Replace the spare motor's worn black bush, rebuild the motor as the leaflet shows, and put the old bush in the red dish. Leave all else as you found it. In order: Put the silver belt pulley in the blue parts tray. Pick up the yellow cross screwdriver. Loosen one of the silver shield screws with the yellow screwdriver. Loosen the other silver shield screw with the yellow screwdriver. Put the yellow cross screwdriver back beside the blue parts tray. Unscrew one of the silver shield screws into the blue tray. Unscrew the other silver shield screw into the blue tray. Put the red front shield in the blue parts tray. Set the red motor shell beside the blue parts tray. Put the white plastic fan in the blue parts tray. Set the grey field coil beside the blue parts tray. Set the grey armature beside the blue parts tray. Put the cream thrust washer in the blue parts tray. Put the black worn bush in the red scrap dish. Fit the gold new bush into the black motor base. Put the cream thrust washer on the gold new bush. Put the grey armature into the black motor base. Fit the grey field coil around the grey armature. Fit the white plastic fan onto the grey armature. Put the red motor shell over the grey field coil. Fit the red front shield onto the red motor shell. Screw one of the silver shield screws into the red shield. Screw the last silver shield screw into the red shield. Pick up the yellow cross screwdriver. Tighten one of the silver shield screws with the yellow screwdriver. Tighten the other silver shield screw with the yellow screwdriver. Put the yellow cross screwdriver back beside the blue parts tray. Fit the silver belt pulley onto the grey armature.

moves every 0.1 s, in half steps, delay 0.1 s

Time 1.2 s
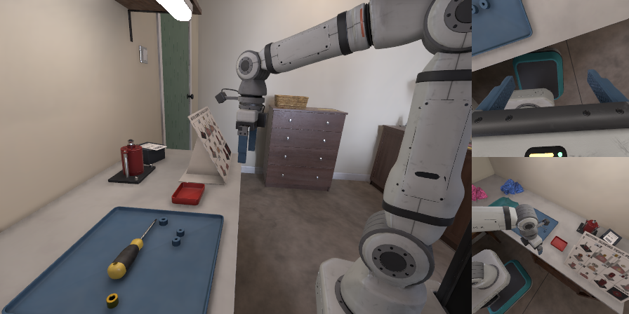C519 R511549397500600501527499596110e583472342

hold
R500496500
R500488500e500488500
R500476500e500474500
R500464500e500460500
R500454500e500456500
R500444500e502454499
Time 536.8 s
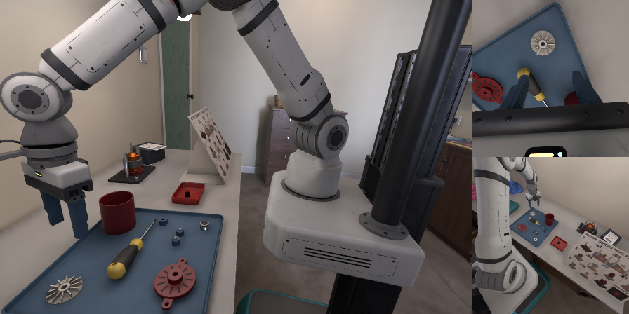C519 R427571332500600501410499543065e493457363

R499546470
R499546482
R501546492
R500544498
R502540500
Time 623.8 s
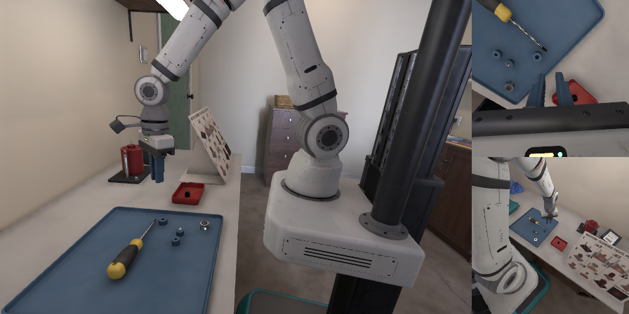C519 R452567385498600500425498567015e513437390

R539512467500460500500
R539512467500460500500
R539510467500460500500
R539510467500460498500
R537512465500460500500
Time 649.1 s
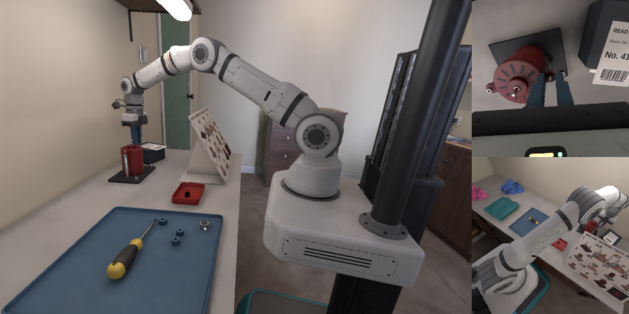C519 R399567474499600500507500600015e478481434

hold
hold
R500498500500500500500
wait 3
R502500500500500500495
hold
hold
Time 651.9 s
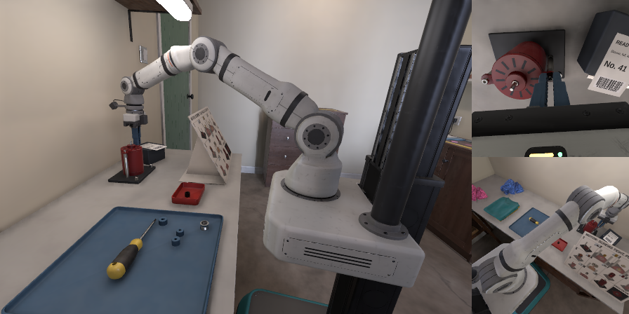C519 R399567474499600500502500600008e478480434

R500500500500554500500
R500500500500562500500
R500500500500562500500
R500500500500562500500
R500500500500562500500
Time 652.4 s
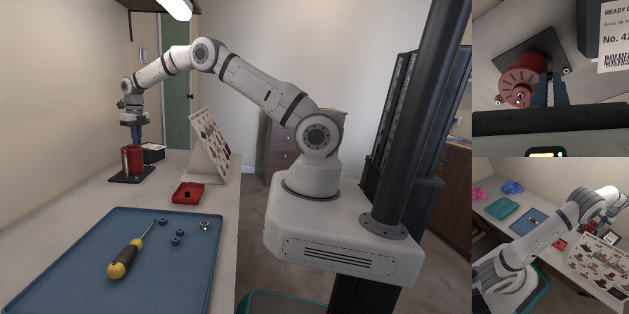C519 R399567474500600501551500586008e478480434

R500500500500562500500
R500500500500562500500
R500500500500550500500
R500500500500528500500
hold
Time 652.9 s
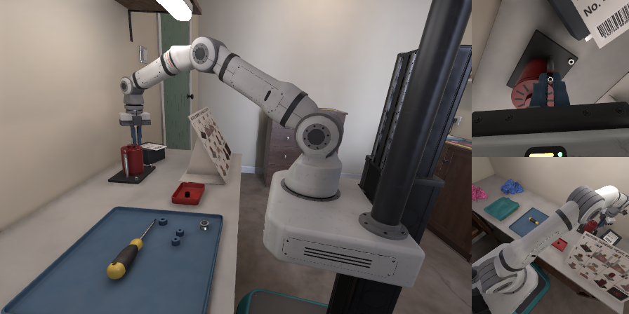C519 R399567473500600501583500555008e478480434

hold
R500500500500500500507
hold
hold
hold
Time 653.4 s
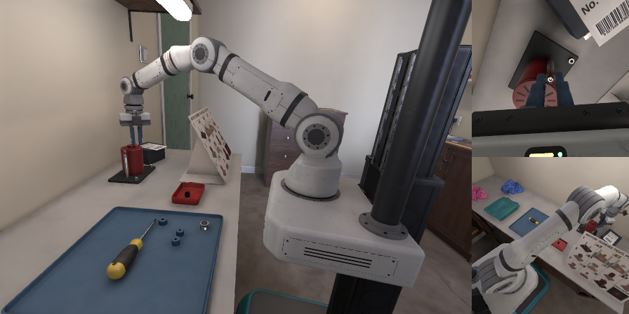C519 R399567473500600501584500555015e478480434

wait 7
R500488500500500500540
R500476500500498500540
R502466500500496500540
R502462502500494500536
R502452502500488500500
R502446500500478500500
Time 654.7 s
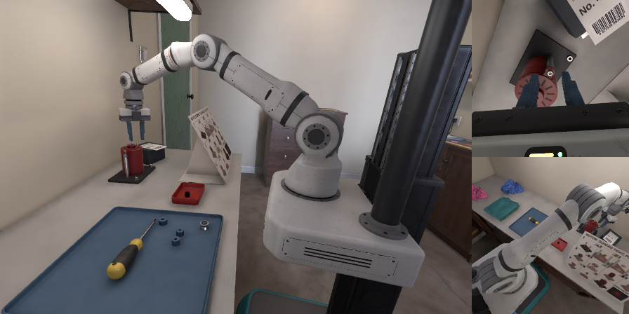C519 R399560473500600501582500558042e479478433

R504446489500470500500
R508454476500464500500
R515470457500462500500
R520488442500460500500
R525500431500460500500
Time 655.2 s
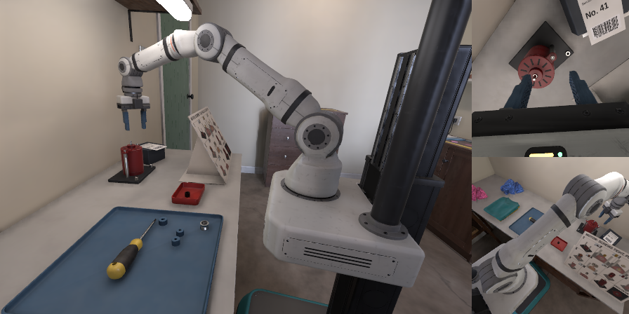C519 R401550468500600501562500578056e484468428

R524502429500460500500
R526502427500460500500
R525502425500460498500
R525502425500460498500
R526502427500460500500
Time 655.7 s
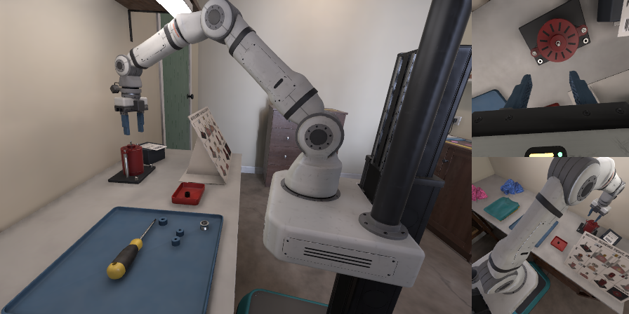C519 R408550449500600501531499595056e489458418

R526500428498460500500
R524500429500460500500
R522502429500460500500
R524504429500460500500
R526502430500460500500
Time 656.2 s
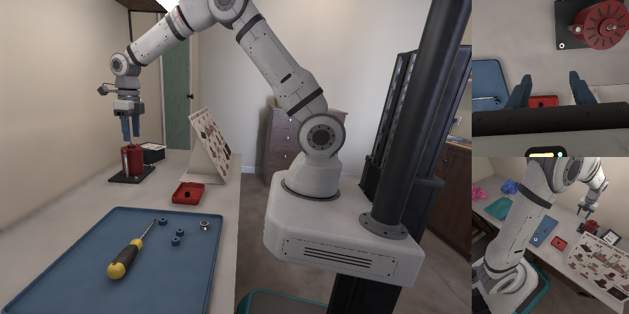C519 R414551431499600501495499600056e495450409

R528502428500460498500
R526502428501460496500
R527502430503460495500
R527504432507462493500
R528508430510464490500
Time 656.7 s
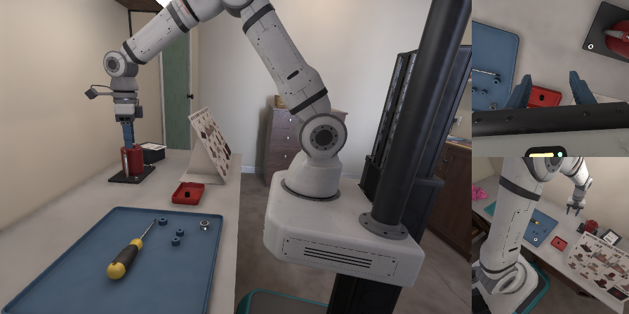C519 R421552414501600503461498592056e499446400

R530510430512464488500
R530512430514464487500
R532512429514464487500
R532512427512464488500
R530510428512464488500
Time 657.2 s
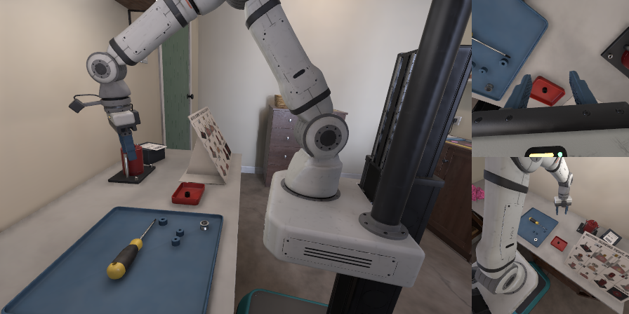C519 R428554396508598516434493574056e500445389

R528508430512464488500
R528506430512464488500
R530506430512464488500
R530506430512464488500
R528510430514464487500
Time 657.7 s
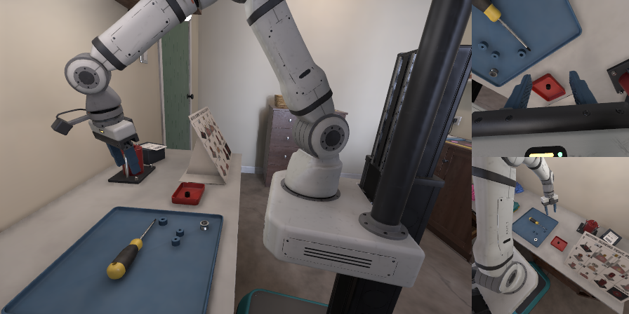C519 R436556379511595530413495549056e501446378

R527512432514466487500
R525514435516468489500
R522516439525474490500
R519520444533482492500
R515522447537486494500
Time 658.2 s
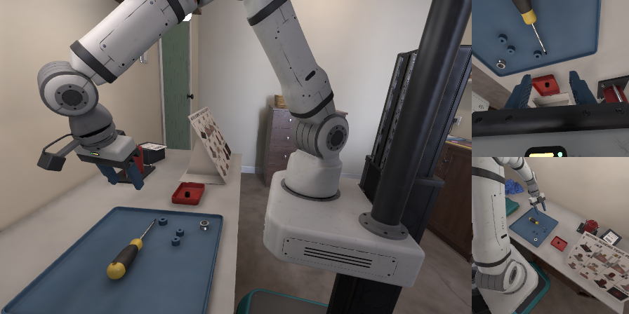C519 R442559362510587549403498523056e500451363

R514522451537488494500
R514524453535488494500
R514524453535488494500
R515522457533488494500
R512522461528490495500
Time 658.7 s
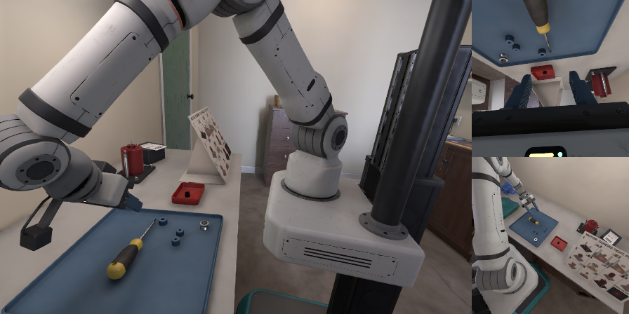C519 R445565350507566575401498511056e495465345

R507524472522492496500
R505528481514494498500
R503534491508498499500
R501536496
R500532500
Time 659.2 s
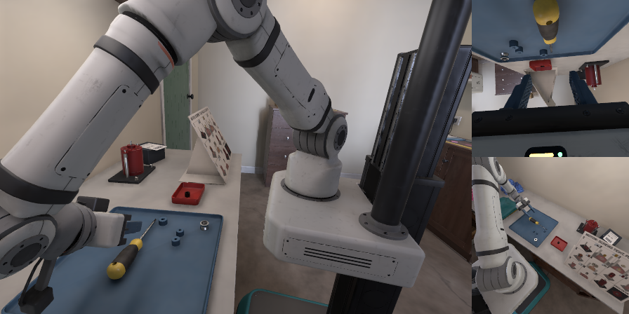C519 R447572344505555584400499506056e493475337

R500522500
R500510502
hold
hold
hold
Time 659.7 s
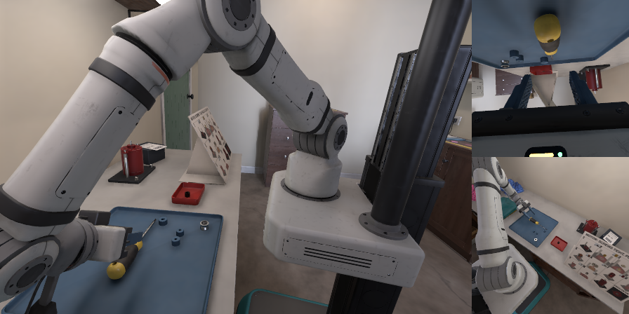C519 R447576344505555584400499506056e492477336

R500502500
R500506500
R500510500
R500512498
R500512498
R500512498
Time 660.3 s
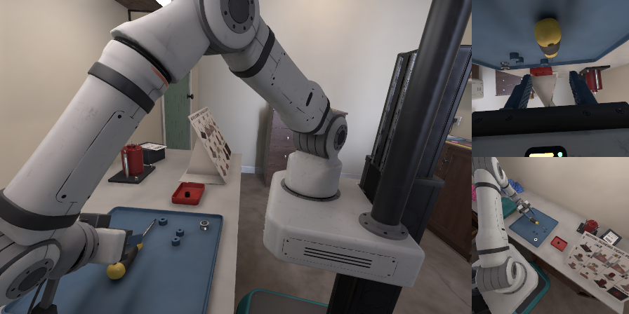C519 R447578344505555584400499506056e491478336

R500512500
R498512500
R498510498
R500510498
R500512498
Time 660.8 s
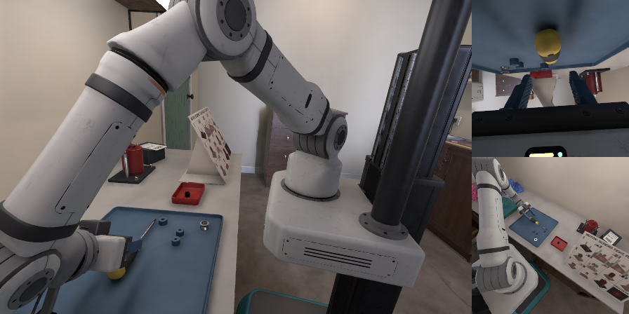C519 R446581344505555584400499506056e490481335

R500512500
R500512500
R500512500
R500512498
R500512500
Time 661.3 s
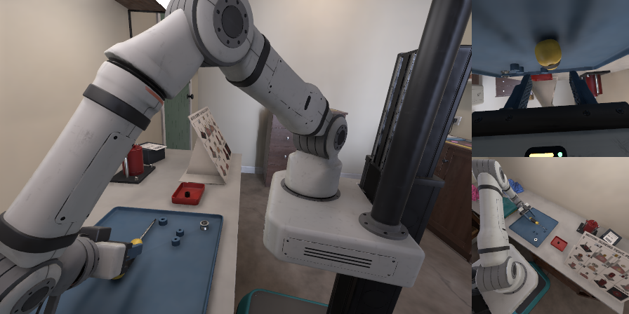C519 R446584344505555584400499506056e489483334

R500512500
R500512500
R500512500
R500512500
R500512502
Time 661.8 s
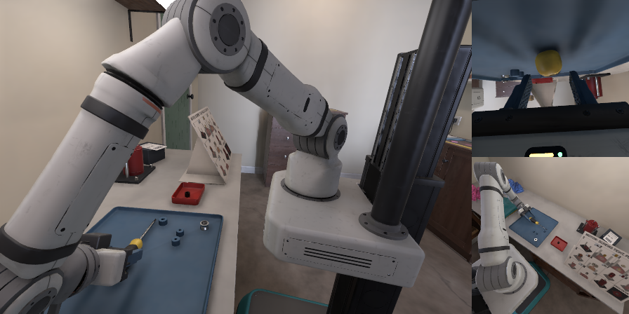C519 R446587344505555584400499506056e489485333

R500512500
R500512502
R500512500
R500512502
R498512500
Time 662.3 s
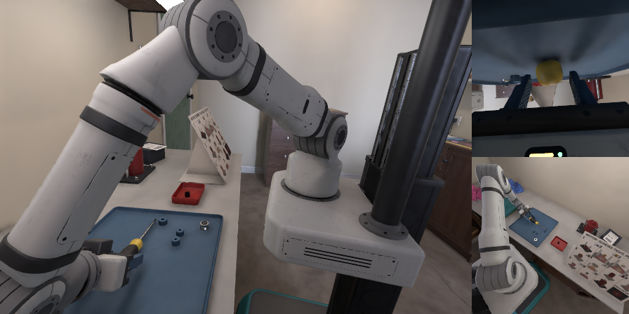C519 R446590344505555584400499506056e488487333

R498510500
R500506500
hold
hold
hold
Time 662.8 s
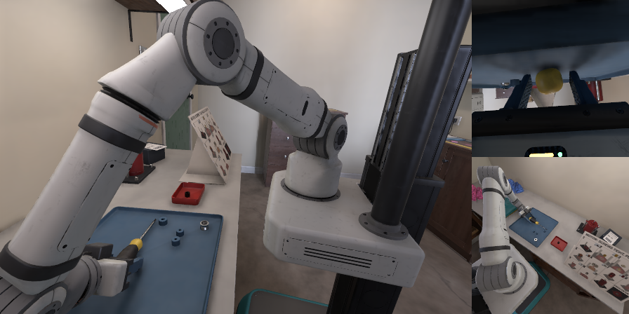C519 R446592344505555584400499506056e487489333

R500500500500500500460
R500500500500500500460
R500500500500500500460
hold
R500500500500500500460
R500500500500500500462
hold
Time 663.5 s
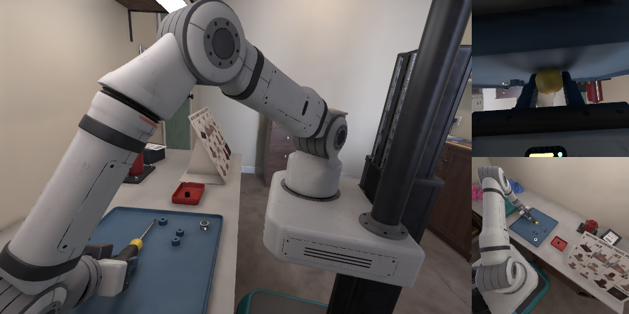C519 R446592344505555584400499506033e487489333

hold
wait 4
R500488500
R500474500
R500456502
R500446502498500500500
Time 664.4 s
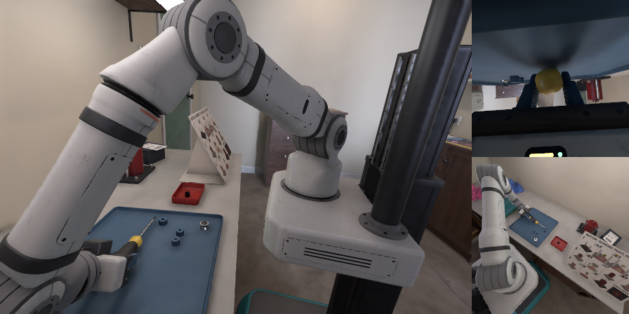C519 R446588344505555583400499506033e489485334

R502446502488500500500
R505450503476500502500
R507452505468500502500
R507452505464500502500
R508452509464500502500
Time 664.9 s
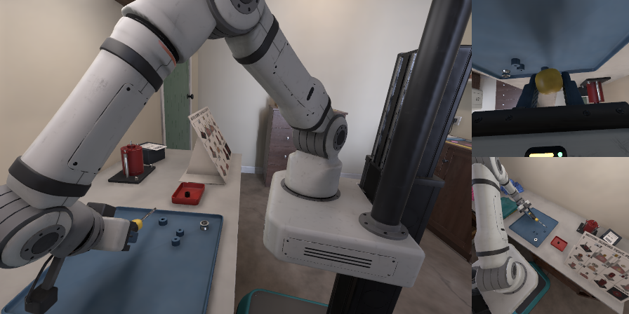C519 R447576345503571570400499506033e495467343

R506450513464500502500
R507452517464500502500
R507454519464500502500
R508456523466500502500
R506456525466500502500
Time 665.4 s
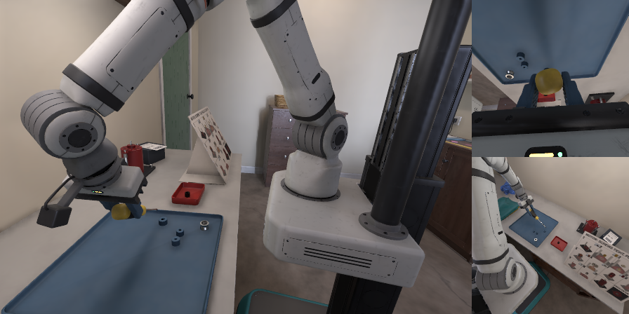C519 R449564349502590544400499506033e505449360

R507458527464500502500
R509462531464500502500
R510464535464500502500
R506464535464500502500
R505466538464500502500
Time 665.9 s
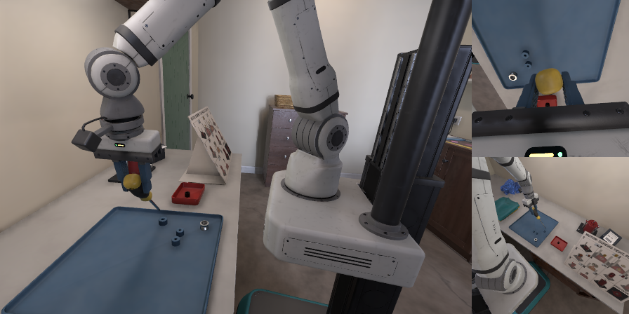C519 R451555357500599513400499506033e517437376

R506470537466500502500
R509476539466500502500
R507476541464500502500
R508478545464500502500
R508482545466500502500
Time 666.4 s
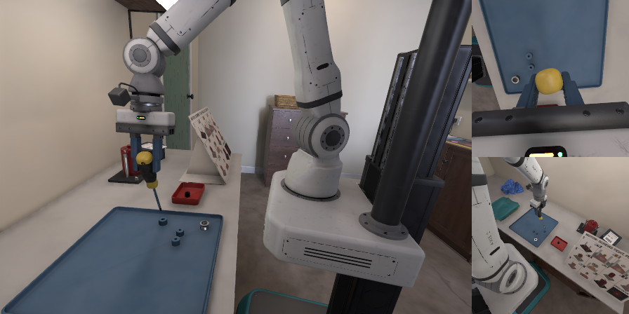C519 R452549367498598481400499507033e526432389

R510488545468500502500
R507490541470500501500
R507492537472500503500
R505494532476500502500
R504498524480500501500
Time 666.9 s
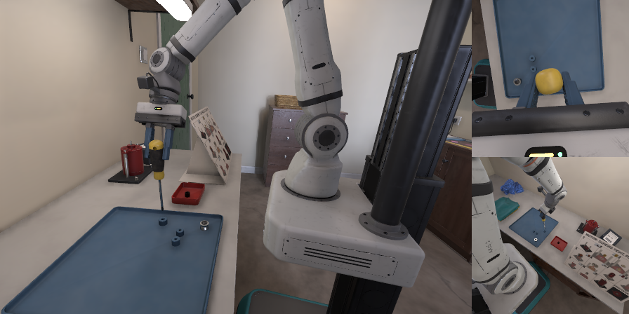C519 R454546377496590456400499507033e527432396

R503502520486498500500
R502508514490498500500
R502514510
R503518504
R502518500
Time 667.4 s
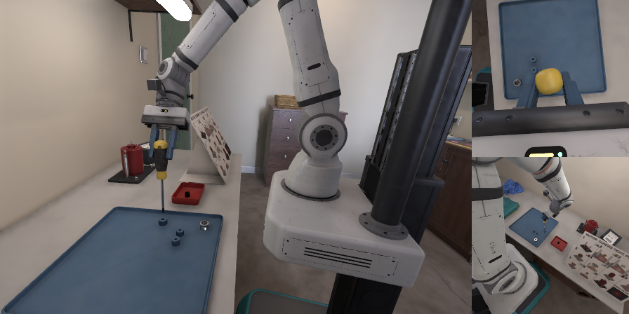C519 R455549380496586449400499507033e523433399

R500510500
hold
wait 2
R500500500
R500504498
R498506498
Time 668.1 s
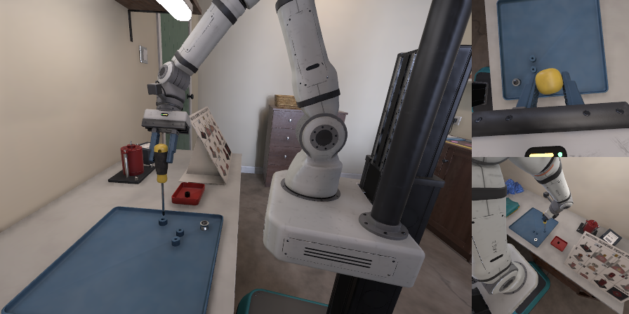C519 R455551380496586450400499507033e522434399

R498508498
R500508500
R502508500
R500508500
R500508500
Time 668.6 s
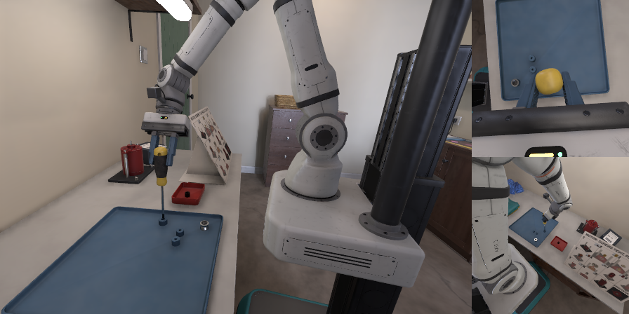C519 R455553380496586450400499507033e520434399

R500510500
R500508500
R500508500
hold
hold
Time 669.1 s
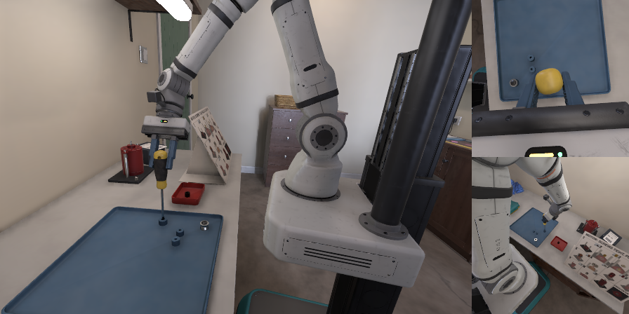C519 R454555380496586450400499507033e519435399

hold
R500498500500500500508
hold
hold
R500500500
R500500500504500499500
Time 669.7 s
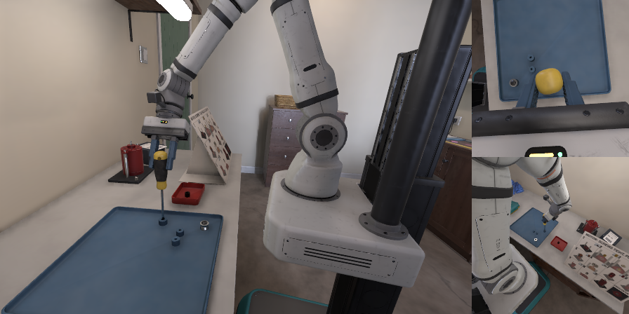C519 R454555380496586450400499507033e519435399

R500500500508500501500
R500500500512500500500
R500502502514500500508
R500502500516500499500
R500500502518500499500
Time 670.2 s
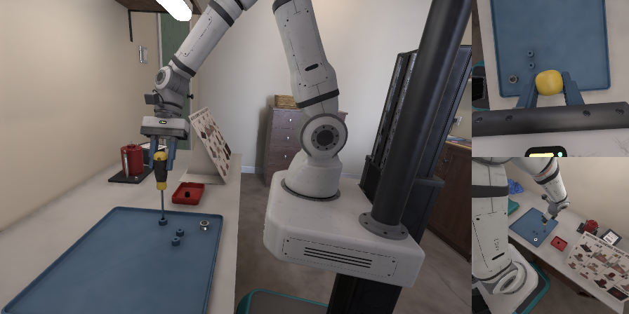C519 R454556380497591458400499507033e520434397

R502498502520500499500
R500498502520500499500
R500500500518500499500
R500500500518500499500
R500498500518500499508
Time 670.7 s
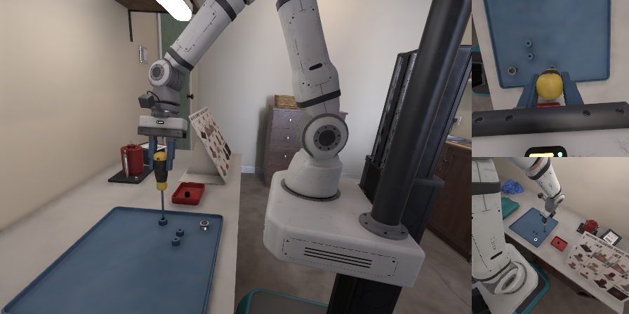C519 R454556380498597474400499506032e523433394

R500498502520500499500
R500498502520500499500
R500500502518500499500
R500498502516500499500
R500498502514500500500
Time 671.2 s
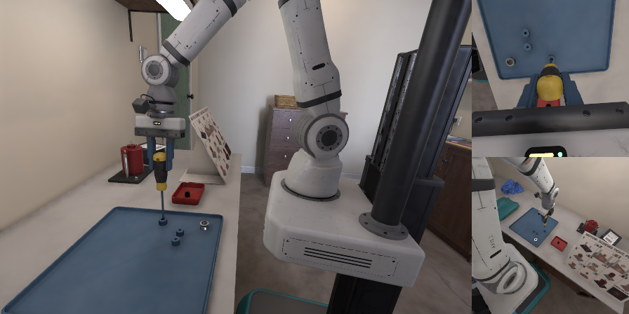C519 R454555381498599490400499506032e523433391

R500498502514500500500
R502498500512500500500
R502500500508500499500
R500500502506500499500
hold
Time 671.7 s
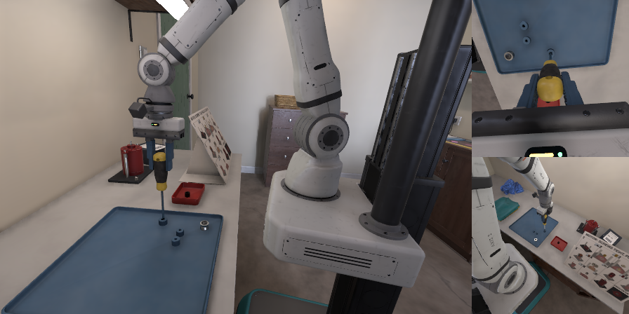C519 R455555381499600498400499506032e523433390

R500498500504500499500
hold
hold
hold
R500502502
R500506502
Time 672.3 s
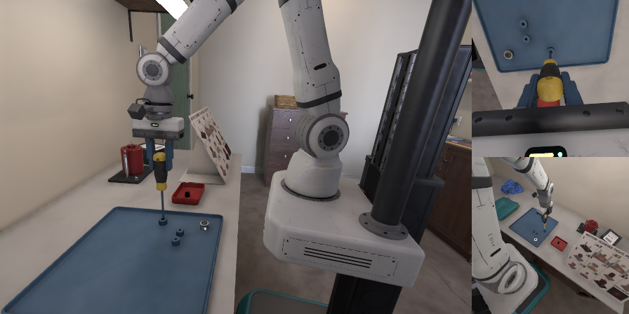C519 R455555381499600500400499506032e523433389

R498510502
R500510500
R500514500
R500518500
R500518500
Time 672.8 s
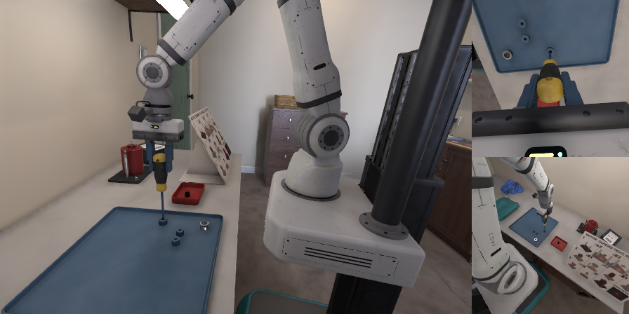C519 R454557381499600500400499506032e522434389

R502518500
R502518500
R500520500
R500518502
R500518502
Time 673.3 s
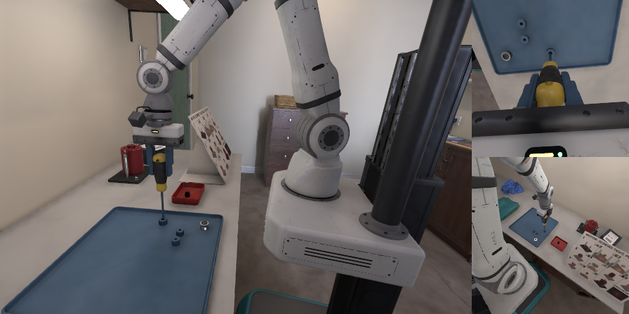C519 R454560381499600500400499506032e520434389

R502516502
R502516500
R502516500
hold
hold
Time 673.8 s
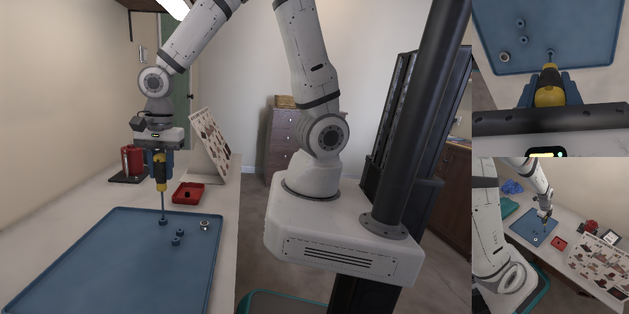C519 R454562381499600500400499506032e518435389

R500506500
hold
R500506500500500500490
hold
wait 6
R502494500
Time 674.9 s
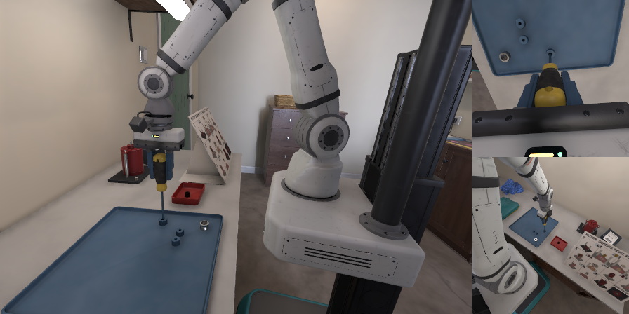C519 R454562381499600500400499506031e518435389

R502484498
R502472498
R500466500
R499464504
R493466507
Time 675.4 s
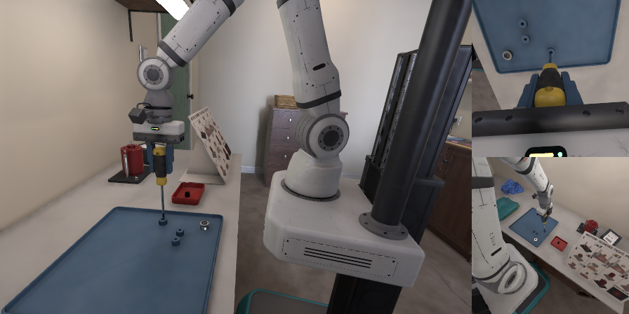C519 R455555381499600500400499506031e523433389

R487470517500504500500
R477476528500506500500
R467482542500508500500
R455486555500510500500
R446486564500512500500
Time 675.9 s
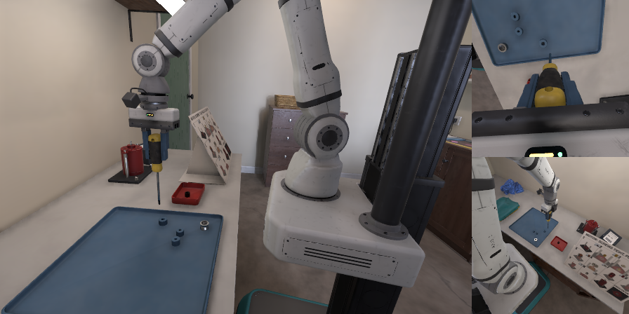C519 R448550390499600500401499512031e522434392

R441486569500514500500
R439486569500514500500
R439486567500514500500
R439484567500512500500
R439482567500512502500
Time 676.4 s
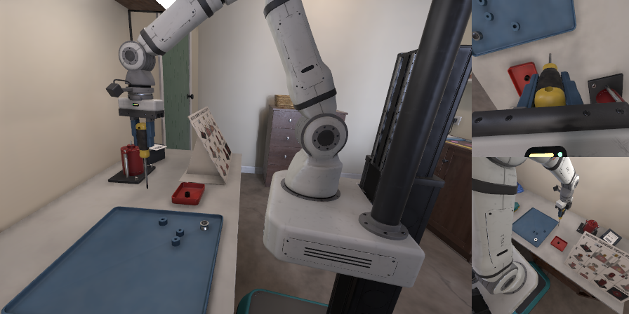C519 R432546407500600499403500523031e511438398

R441482569502514502500
R443480569502516500500
R445474568500518500500
R447466566500520500500
R448462566500520502500
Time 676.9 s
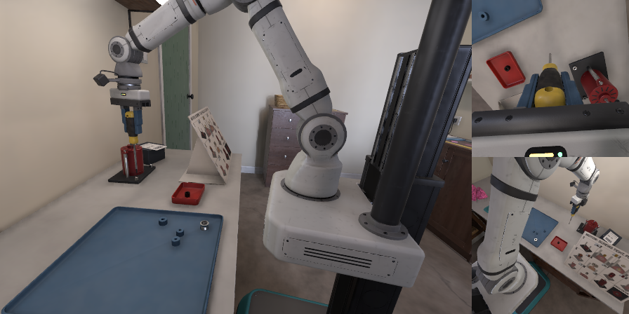C519 R418540424499600499407500537031e502445406

R448462564500520502500
R451466559500518500500
R456468552500516500500
R465472543502512500500
R470478538502510500500
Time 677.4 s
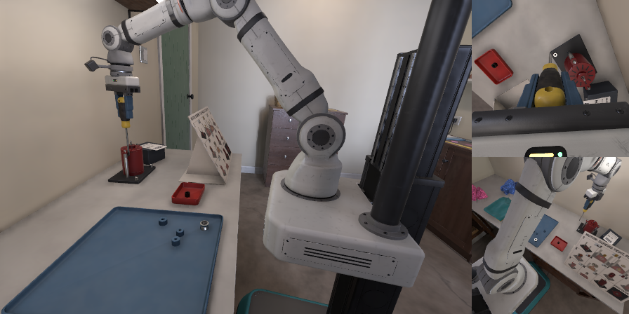C519 R406531438499600500414500551031e493452412

R473486533500510500500
R475492531500508502500
R478494528500506502500
R482494527500504500500
R482496525500504500500
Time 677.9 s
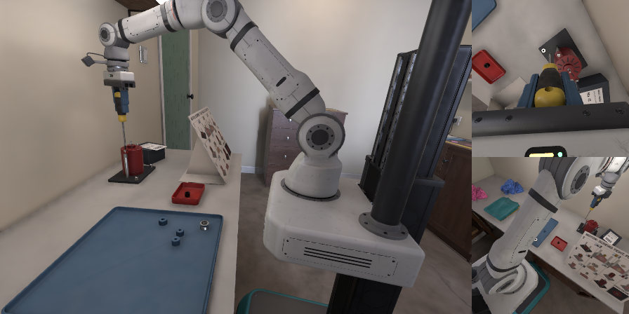C519 R400529446499600500417499556031e488458417

R484500523500504500500
R489500516
R496502511500502500500
R499500504
hold
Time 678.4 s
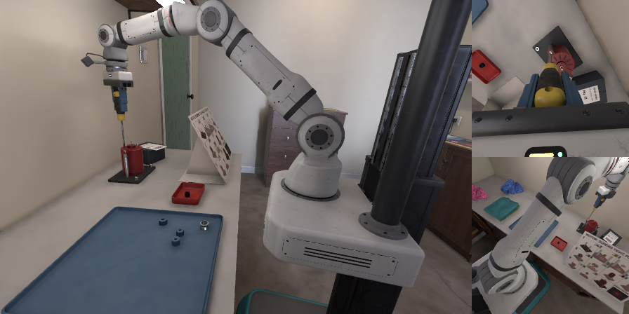C519 R398529450499600500418499558031e485462419

hold
hold
R500502500
R500504500
R500504500
R500504500
